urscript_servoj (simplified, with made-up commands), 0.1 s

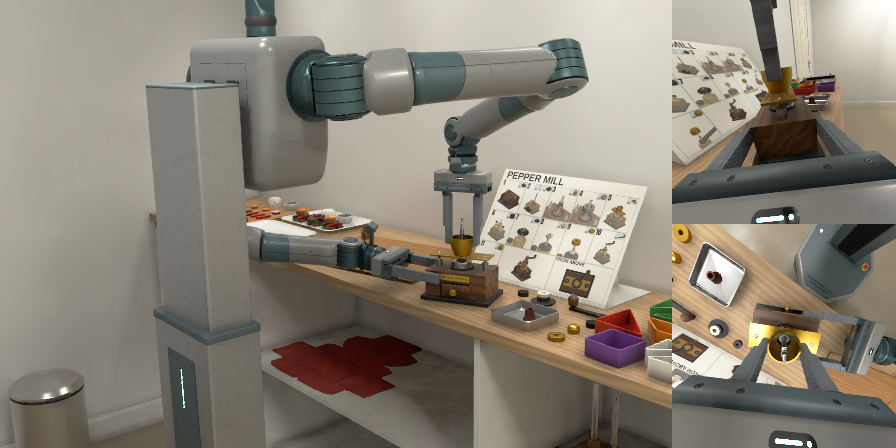R joints 95 29 -118 114 83 -65 -118, 515 -121 144, 0 0 -100, -41 91 0, 57. L joints 8 23 -47 98 108 -21 91, 492 -78 58, 40 -91 -9, -92 -40 0, 100. Torso joints 878. Base. Camera -842 -1400 607, 59 78 -22, 79 -61 -3
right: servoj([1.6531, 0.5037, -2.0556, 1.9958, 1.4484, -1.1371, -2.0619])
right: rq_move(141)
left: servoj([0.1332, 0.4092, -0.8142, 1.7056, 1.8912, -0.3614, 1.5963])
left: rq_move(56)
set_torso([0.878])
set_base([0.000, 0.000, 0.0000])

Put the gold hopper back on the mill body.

right: servoj([1.6462, 0.5027, -2.0578, 1.9896, 1.4420, -1.1327, -2.0647])
right: rq_move(170)
left: servoj([0.1304, 0.4072, -0.8134, 1.7061, 1.8890, -0.3530, 1.5969])
left: rq_move(76)
set_base([0.000, 0.000, -0.0002])
